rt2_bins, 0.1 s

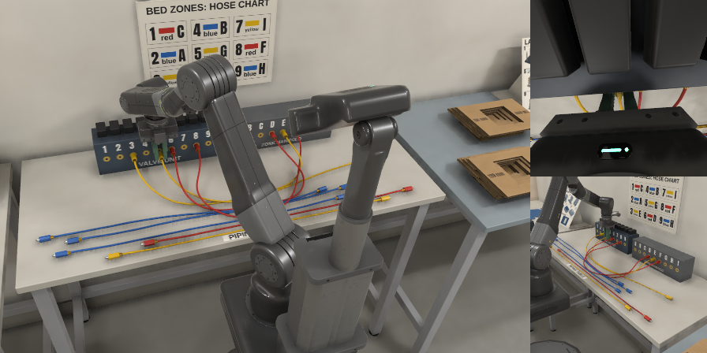R 602 201 65, 0 0 -100, 0 -100 0, 15. Base. Camera -611 331 1006, 71 -28 -65, -33 -94 6

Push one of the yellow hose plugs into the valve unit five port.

0 132 128 128 128 128 128 255 128 128 128
